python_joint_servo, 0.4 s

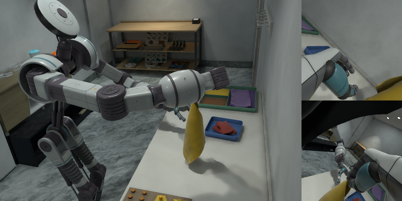R joints 105 29 -86 58 -36 92 93, 766 -75 401, -16 29 -94, -46 82 34, 0, tips 19 47 153, 30 60 154, 7 59 154. L joints 37 48 -46 111 -15 -26 146, 716 113 173, 47 -84 -26, -87 -49 -1, 38, tips 22 -29 153, 29 -87 154, 6 -87 154. Torso joints 530. Base. Camera 842 -1306 1024, -21 87 -45, 98 20 -7
right.servo_j([1.838, 0.501, -1.495, 1.015, -0.622, 1.601, 1.623])
right.gripper.move(0.000)
right.move_thumb(0.019, 0.047, 0.153)
right.move_index(0.030, 0.060, 0.154)
right.move_middle(0.007, 0.059, 0.154)
left.servo_j([0.643, 0.833, -0.809, 1.944, -0.260, -0.458, 2.543])
left.gripper.move(0.038)
left.move_thumb(0.022, -0.029, 0.153)
left.move_index(0.029, -0.087, 0.154)
left.move_middle(0.006, -0.087, 0.154)
torso.move(0.530)
base.move(0.000, 0.000, 0.000)

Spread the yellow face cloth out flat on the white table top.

right.servo_j([1.867, 0.410, -1.522, 0.912, -0.679, 1.774, 1.492])
right.move_thumb(0.025, 0.080, 0.139)
right.move_index(0.028, 0.039, 0.144)
right.move_middle(0.007, 0.049, 0.149)
left.servo_j([0.816, 0.841, -0.935, 1.805, -0.125, -0.305, 2.495])
left.move_thumb(0.022, -0.028, 0.153)
left.move_index(0.030, -0.086, 0.154)
left.move_middle(0.006, -0.087, 0.155)
